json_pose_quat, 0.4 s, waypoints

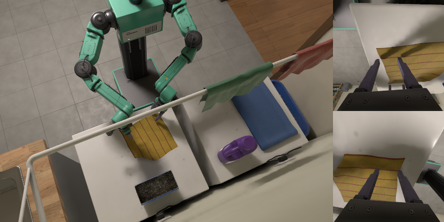R 561 -266 886, 4 7 -100, -99 -11 -5, 54. L 518 -92 876, 4 -37 -93, 99 10 0, 52. Camera 948 -281 2245, -29 18 -94, 40 92 6
{"right": {"position": [0.561, -0.266, 0.886], "rotation": [0.040, -0.745, 0.666, 0.011], "gripper": 0.054}, "left": {"position": [0.518, -0.092, 0.876], "rotation": [0.142, 0.658, 0.729, -0.128], "gripper": 0.052}}

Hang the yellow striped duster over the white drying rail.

{"right": {"position": [0.552, -0.270, 0.863], "rotation": [0.024, -0.750, 0.661, 0.024]}, "left": {"position": [0.520, -0.089, 0.864], "rotation": [0.142, 0.652, 0.734, -0.127]}}
